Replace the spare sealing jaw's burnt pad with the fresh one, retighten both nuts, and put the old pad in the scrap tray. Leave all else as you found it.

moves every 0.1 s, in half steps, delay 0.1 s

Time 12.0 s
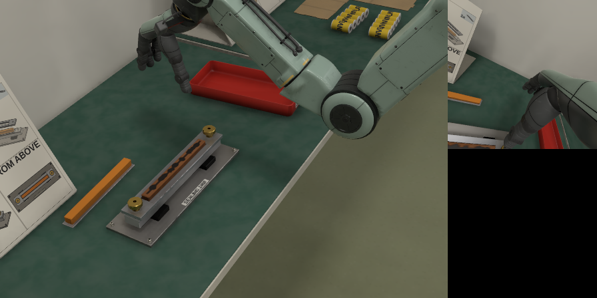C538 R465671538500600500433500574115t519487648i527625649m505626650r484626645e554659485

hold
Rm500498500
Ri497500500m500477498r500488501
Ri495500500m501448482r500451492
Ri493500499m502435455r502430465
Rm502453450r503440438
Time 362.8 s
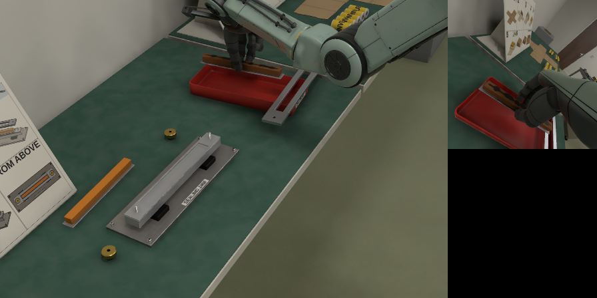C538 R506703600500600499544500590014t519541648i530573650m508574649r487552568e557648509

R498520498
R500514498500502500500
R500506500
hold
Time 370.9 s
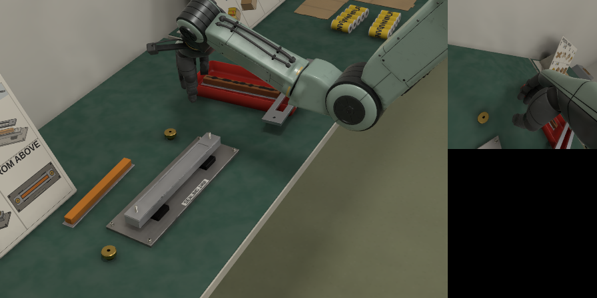C538 R474696559500600500480500598036t520529649i530584650m508584650r487549580e556658487

R452498442500474500500
R455500440500472502500
R455500440498472502500t500499500m500501500
R454500442498474500500
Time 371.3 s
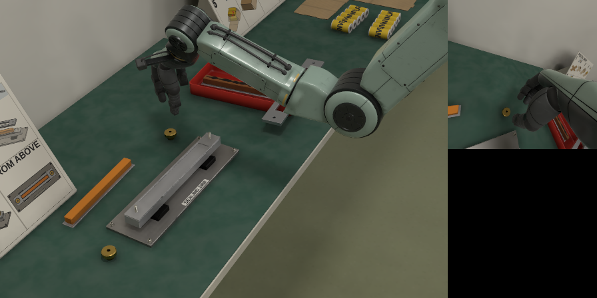C538 R463695545500600500460500592036t520529649i530584650m508584650r487549580e555658483

R454502444500474500500
R454502442500472502500
R455500440498472502500
R453500440498474500500
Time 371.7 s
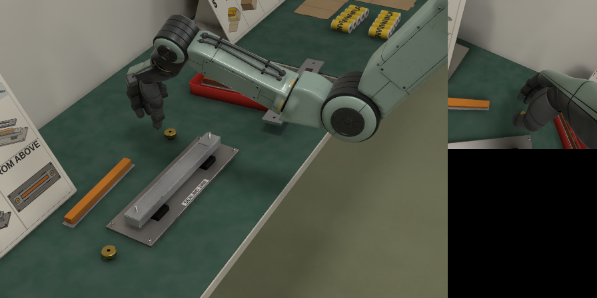C538 R453696533501600500442500581038t520528649i530584650m508585650r487549580e552657480

R450500442500474500500
R450500442500474502500
R451500440498472502500
R453500440498472502500
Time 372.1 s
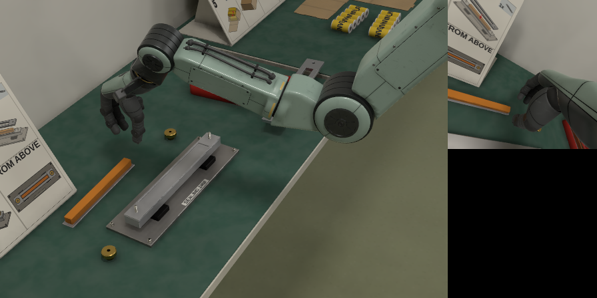C538 R442696519501600500426500568038t520528649i530584650m508585650r487549580e547655477

R453500440500472502500
R460506449500474500500
R469512461500478500500
R480528472498486502500
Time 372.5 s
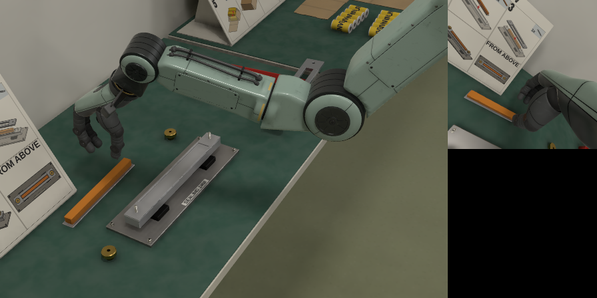C538 R432697507501600501414501551038t520528649i530584650m508585650r487549580e542652475

R485542481
R493544489500500502500
R498540496
R502534500
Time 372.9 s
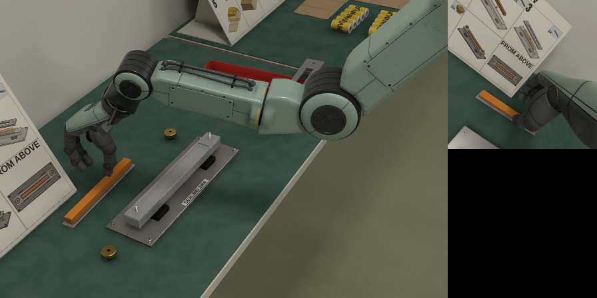C538 R429705503501600500412501547038t520528649i530584650m508585650r487549580e542651474

R502526500
R500520500
R500514500
R500506502
